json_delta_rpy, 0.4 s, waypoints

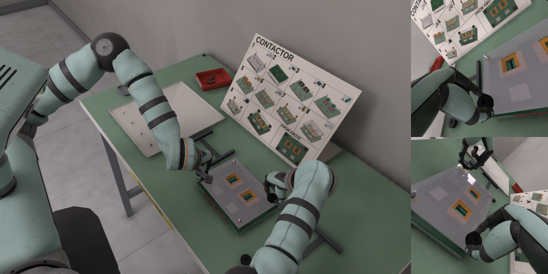R 623 -149 921, 0 -1 -100, 3 100 -1, 11, tips 12 22 104, 13 56 105, 5 37 57. L 502 14 921, 0 0 -100, -84 -53 0, 11, tips 13 -23 104, 12 -56 105, 6 -37 57. Base. Camera 211 -488 1647, 36 61 -70, 86 -51 0

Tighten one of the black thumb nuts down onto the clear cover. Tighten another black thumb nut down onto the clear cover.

{"right": {"position": {"x": -0.4, "y": -0.4, "z": 0.3}, "rotation": {"roll": 0.1, "pitch": -0.4, "yaw": -38.9}, "grip": 0.00, "thumb": {"thumb_x": 1.7, "thumb_y": 12.3, "thumb_z": -3.0}, "index": {"index_x": 1.7, "index_y": -13.5, "index_z": -3.9}, "middle": {"middle_x": 0.0, "middle_y": 0.0, "middle_z": -3.6}}, "left": {"position": {"x": -1.1, "y": -0.3, "z": -0.1}, "rotation": {"roll": -0.3, "pitch": -0.3, "yaw": -39.0}, "grip": 0.00, "thumb": {"thumb_x": 0.7, "thumb_y": -13.7, "thumb_z": -3.9}, "index": {"index_x": 2.3, "index_y": 13.6, "index_z": -3.9}, "middle": {"middle_x": 0.0, "middle_y": 0.0, "middle_z": -2.9}}, "base": {"forward": 0.1, "left": -0.1, "turn_left": 0.0}}
